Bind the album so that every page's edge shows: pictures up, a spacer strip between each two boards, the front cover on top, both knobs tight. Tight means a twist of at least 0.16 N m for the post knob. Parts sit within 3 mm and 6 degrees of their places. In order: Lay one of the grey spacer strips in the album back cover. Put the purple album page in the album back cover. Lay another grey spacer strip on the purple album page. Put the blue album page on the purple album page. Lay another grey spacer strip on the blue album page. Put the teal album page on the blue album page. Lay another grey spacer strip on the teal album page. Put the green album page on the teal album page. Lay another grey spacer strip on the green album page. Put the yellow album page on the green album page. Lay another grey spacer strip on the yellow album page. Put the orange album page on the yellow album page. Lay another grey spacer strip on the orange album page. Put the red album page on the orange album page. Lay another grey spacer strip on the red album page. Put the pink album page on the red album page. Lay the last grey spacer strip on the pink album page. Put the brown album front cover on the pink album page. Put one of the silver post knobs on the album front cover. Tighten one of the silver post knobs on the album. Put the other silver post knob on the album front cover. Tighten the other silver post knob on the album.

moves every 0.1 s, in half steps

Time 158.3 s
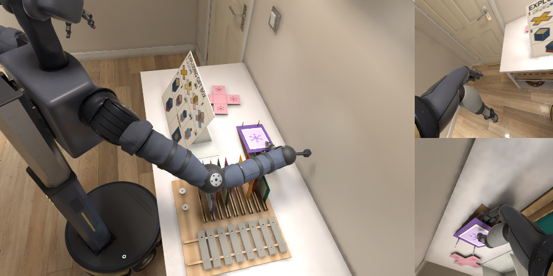C551 R582737430486530594502595470015t515532624i524562626m506562626r490541565l478540559e515687359 L377663523500600500433500426096t515512623i521394624m504394625r487393622l472396602e287619472

R501508496487500498500
R500508494482500497500r500500501l501499501
R502506491480500496500
R502506491480500496500
R503504489480500496500
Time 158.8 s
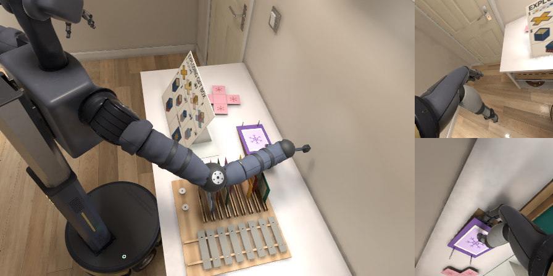C551 R583739428487545588505589455015t515532624i524562626m506562626r490540566l479539560e516686359 L377663523500600500433500426096t515512623i521394624m504394625r487393622l472396602e287619472

R502504487479500498500
R502502487479500498500
R504500486480500496500
R504496480480500496500
R504480478480500497500
